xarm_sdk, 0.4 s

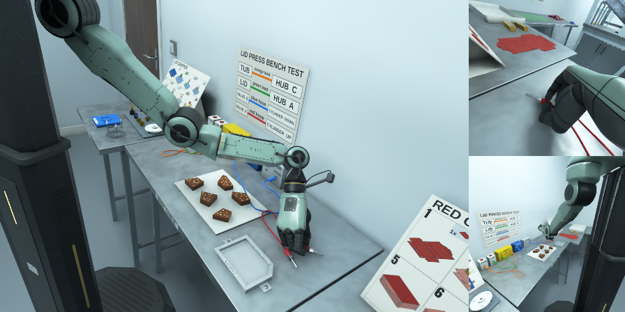R 198 -693 7, 0 -37 -93, -100 -1 0, 0, tips 22 40 128, 25 67 131, 8 52 83, -14 48 73. Base. Camera -461 -766 641, 79 38 -49, 48 -88 8
arm.set_servo_cartesian([198.1, -692.5, 7.3, -180.0, -21.9, -89.5])
arm.set_gripper_position(0)
arm.move_thumb(22.3, 40.5, 128.0)
arm.move_index(24.8, 66.6, 130.6)
arm.move_middle(8.1, 52.3, 82.7)
arm.move_ring(-13.7, 48.4, 73.4)
base.move(0.0, 0.0, 0.0)

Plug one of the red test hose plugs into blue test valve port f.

arm.set_servo_cartesian([210.5, -674.6, 60.6, -179.6, -24.3, -86.7])
arm.move_thumb(23.2, 45.4, 126.1)
arm.move_index(25.6, 60.7, 127.7)
arm.move_middle(8.1, 52.3, 77.5)
arm.move_ring(-13.7, 50.2, 68.5)
base.move(0.2, 0.0, 0.0)
